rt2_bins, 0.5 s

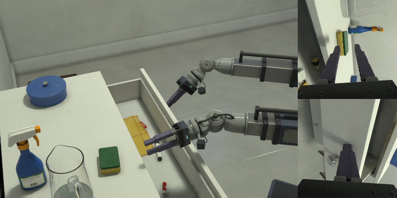R 744 82 106, 52 51 -69, 49 48 73, 0. L 648 457 226, 70 69 -18, 13 13 98, 34. Camera 223 1296 1124, 36 -72 -60, -90 -43 -3

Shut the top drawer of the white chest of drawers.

0 162 162 128 128 128 128 255 128 128 128 128 128 128 146
